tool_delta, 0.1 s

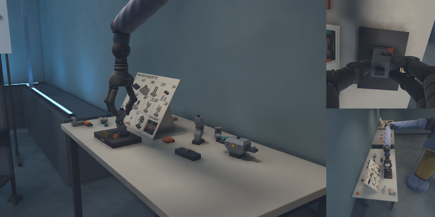R -183 297 1312, -2 100 -2, -80 -3 -61, 31, tips 0 -27 176, 15 27 178, -15 26 178. Base. Camera 437, 0 21 98, 100 0 0

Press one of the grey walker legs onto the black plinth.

R501500502500500500509t500492500i500507500m500508500
